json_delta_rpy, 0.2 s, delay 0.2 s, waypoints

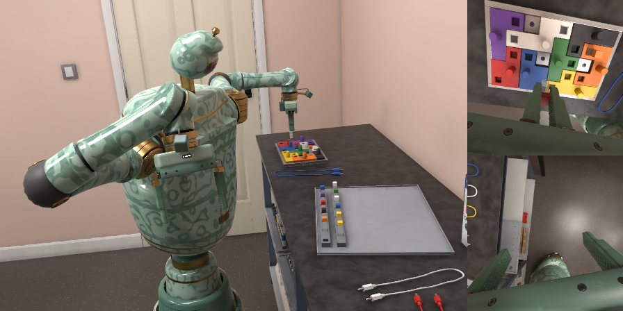R 367 -422 301, 24 -19 -95, -62 -78 1, 110. L 89 684 125, 1 -1 -100, 48 -88 2, 12. Base. Camera 887 -1104 702, -49 80 -33, 86 49 -9

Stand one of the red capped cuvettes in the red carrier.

{"right": {"position": {"x": 0.5, "y": 0.4, "z": -0.2}, "rotation": {"roll": -0.1, "pitch": 0.0, "yaw": 0.0}}, "left": {"position": {"x": -70.5, "y": 66.4, "z": -2.3}, "rotation": {"roll": 0.4, "pitch": 0.4, "yaw": -1.2}, "grip": 0.00}, "base": {"forward": -0.2, "left": 0.4, "turn_left": 0.0}}
